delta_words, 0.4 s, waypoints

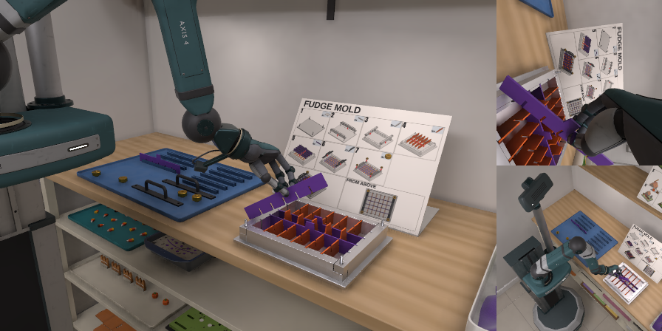R 83 326 785, 57 77 -28, 57 -12 81, 0, tips 15 40 123, 24 52 125, 6 55 124. Base. Camera 1309, 0 33 95, 100 0 0

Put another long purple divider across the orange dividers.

R right 26 down 34 near 25 cw 3t501509497i498495498m500496498 B500500500
